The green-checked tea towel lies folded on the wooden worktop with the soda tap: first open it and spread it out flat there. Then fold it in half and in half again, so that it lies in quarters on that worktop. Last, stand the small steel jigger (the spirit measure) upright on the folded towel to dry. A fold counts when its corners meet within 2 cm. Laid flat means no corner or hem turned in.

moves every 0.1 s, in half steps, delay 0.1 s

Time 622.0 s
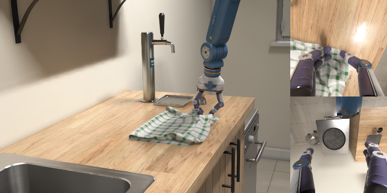C513 R594499740500600499458499409126t500425646i512574647m488574647e672431703 L552600608495598518596510475023t500512645i512471647m488472646e582470565

hold
hold
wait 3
L519492486
L519484486496504502500
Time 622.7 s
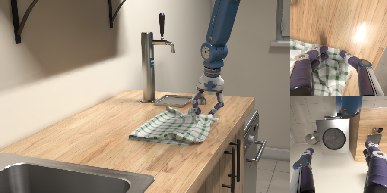C513 R594499740500600499458499409126t500425646i512574647m488574647e672431703 L552600608495598518596510475029t500512645i512466647m488466646e582470565

L518480488489504502500
L517478490482504502500
L514480493477502502500
L512482493477500502500
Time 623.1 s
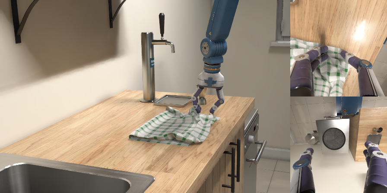C513 R593499739500600499458500409126t500425646i512574647m488574647e672431703 L553596608495599512596508475031t500513646i512466647m488466646e583466569

L511490491486500500500
hold
hold
hold
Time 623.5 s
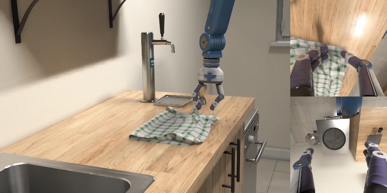C513 R593499740500600499458499409126t500425646i512574647m488574647e672431703 L553594609495600502597505475031t500513646i512466647m488466646e584462579

hold
L509500490497502501500
Li500483500m500508502
Li500485500m500507502
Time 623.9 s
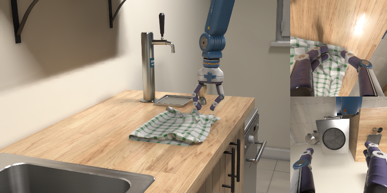C513 R593499740500600499458499409126t500425646i512574647m488574647e672431703 L553594608495600502596505474031t500513646i512466647m488466646e584462579

Li500483500m500508502
Li500483498m500510500
Li500484497m500511499
L512498489i500486498m500511499
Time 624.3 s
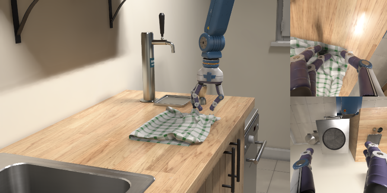C513 R593499740500600499458499409126t500425646i512574647m488574647e672431703 L552594608495600502596505474036t500513646i512447647m488474648e584462580

Li500490499m500511499
Li500493499
Li500493499
Li500494499
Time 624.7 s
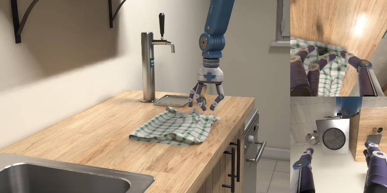C513 R593499740500600499458499409126t500425646i512574647m488574647e672431703 L553594608495600502596505474037t500513646i512432645m488487647e584462580

Li500494499
Li500495499
Li500495499
L511504488i500495499
L511510488i500495499
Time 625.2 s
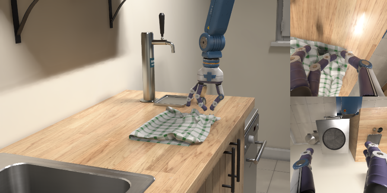C513 R593499740500600499458499409126t500425646i512574647m488574647e672431703 L553594608495600502596505474040t500513646i512423643m488489647e584462580

L511516488i500495499
L512520489i500495498
L512520489i500494498
L513520487i500494497
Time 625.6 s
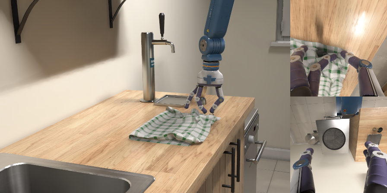C513 R593499740500600499458499409126t500425646i512574647m488574647e672431703 L552597608495600502596505474043t500513646i512417642m488489647e582464581

L513514487499502502500i500494497
hold
L513502487
hold
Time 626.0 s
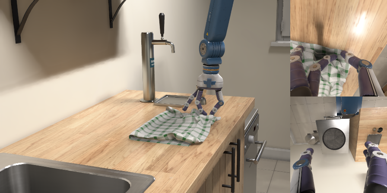C513 R593499740500600499458499409126t500425646i512574647m488574647e672431703 L552600608495600502596505474047t500513646i512410638m488489646e581466583

hold
Lm500492499
Lm500491500
Lm500490500
Lm500488501
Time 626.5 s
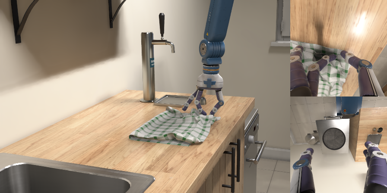C513 R593499740500600499458499409126t500425646i512574647m488574647e672431703 L553600608495600502596505474049t500513646i512410638m488486645e581466583

Lm500488501
Lm500487501
Lm500487501
Lm500489500
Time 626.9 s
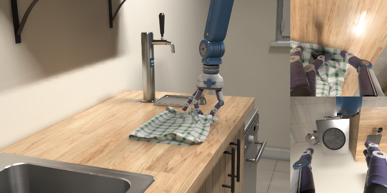C513 R593499740500600499458499409126t500425646i512574647m488574647e672431703 L553600608495600502596505474055t500513646i512410638m488473646e581466583

hold
hold
hold
hold
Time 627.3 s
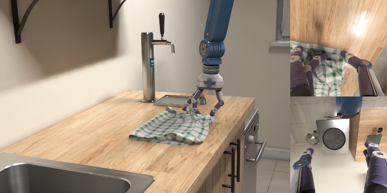C513 R593499740500600499458499409126t500425646i512574647m488574647e672431703 L553600608495600502596505474060t500513645i512410638m488463646e581466583

Lm500489500
Lm500488500
Lm500489500
hold
hold
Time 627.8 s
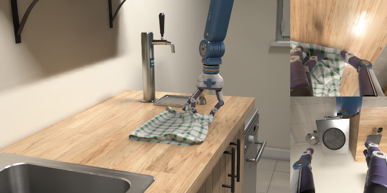C513 R593499740500600499458499409126t500425646i512574647m488574647e672431703 L553600608495600502596505474064t500513645i512410638m488453647e581466582

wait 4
L511498488
L511492488
L511486488
L509480490498504499500
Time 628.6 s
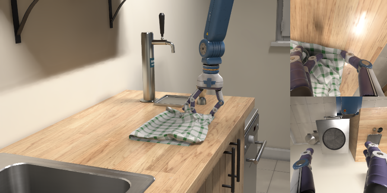C513 R593499740500600499458499409126t500425646i512574647m488574647e672431703 L552599608495600502596505474066t500513646i512410638m488451646e581465582

L503472488497508498500
L496468488495514497500
L492464490493518493500
L490462491494520491500
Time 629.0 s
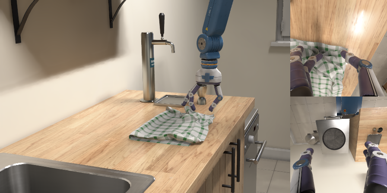C513 R593499740500600499458499409126t500425646i512574647m488574647e672431703 L551594608497600500595503469066t500513646i512410638m488451646e583462581

L490466493493520493500
L494472491494516494500
L498482492
L503492492498502499500
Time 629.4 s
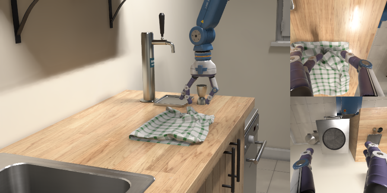C513 R593499740500600499458499409126t500425646i512574647m488574647e672431703 L548588608502600496590496456066t500513646i512410638m488451646e585459583

L504498491
hold
L504500491500502500500t500515501i500524509m500507500
L503498488500516500500t500527500i500544509m500506500
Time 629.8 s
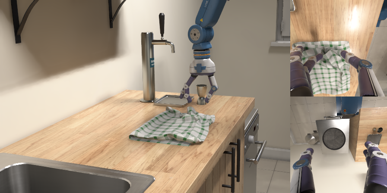C513 R593499740500600499458499409126t500425646i512574647m488574647e672431703 L548587608503600496589496455066t500513646i512410638m488451646e586459583

L501498484500534500500t500525499
L502498479501550498500t500519499
L501498477501560498500t500509499i500511499
L500498476501566498500
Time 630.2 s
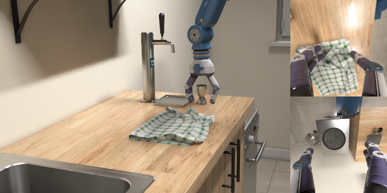C513 R593499740500600499458499409126t500425646i512574647m488574647e672431703 L547587607503600497576496436069t500540646i512451647m488457646e585459580

L498498477502568497500
L498496477502568497500i500502500
L500496476501568498500
L500498476501568498500
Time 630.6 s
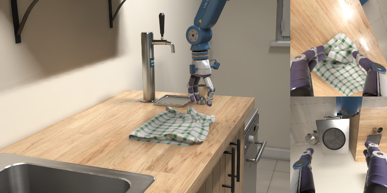C513 R593499740500600499458499409126t500425646i512574647m488574647e672431703 L546587604503600498538497407070t500544645i512456646m488457646e585460576

L500498476501566498500
L500498476502568497500
L501498477502566497500
L501498477502566497500
